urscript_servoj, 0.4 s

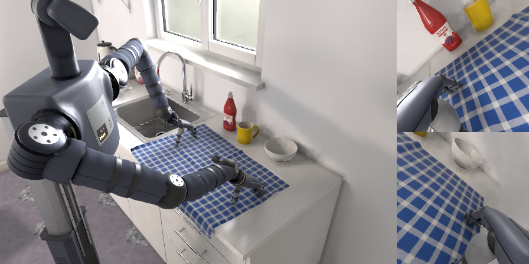R joints 57 -11 -92 45 -138 38 -145, 562 180 925, 0 0 -100, 77 63 0, 96, tips 15 -12 123, 21 106 124, 4 106 125, -13 107 122, -28 104 102. L joints 19 93 -88 105 -11 -37 140, 266 575 924, 0 0 -100, -72 -70 0, 96, tips 15 12 123, 21 -105 125, 4 -106 125, -13 -107 121, -28 -104 102. Torso joints 907. Camera 498 -744 1789, -11 85 -52, 99 11 -3
servoj([0.9922, -0.1871, -1.6130, 0.7930, -2.4162, 0.6619, -2.5246]) # right
rq_move(0) # right
set_thumb([0.015, -0.012, 0.123]) # right
set_index([0.021, 0.106, 0.124]) # right
set_middle([0.004, 0.106, 0.125]) # right
set_ring([-0.013, 0.107, 0.122]) # right
set_little([-0.028, 0.104, 0.102]) # right
servoj([0.3287, 1.6285, -1.5353, 1.8318, -0.1987, -0.6515, 2.4497]) # left
rq_move(0) # left
set_thumb([0.015, 0.012, 0.123]) # left
set_index([0.021, -0.105, 0.125]) # left
set_middle([0.004, -0.106, 0.125]) # left
set_ring([-0.013, -0.107, 0.121]) # left
set_little([-0.028, -0.104, 0.102]) # left
set_torso([0.907])

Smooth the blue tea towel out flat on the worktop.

servoj([0.9999, -0.2410, -1.6053, 0.6743, -2.3366, 0.6152, -2.6351]) # right
servoj([0.3356, 1.6209, -1.5223, 1.8286, -0.1551, -0.6599, 2.4200]) # left
set_index([0.021, -0.106, 0.124]) # left
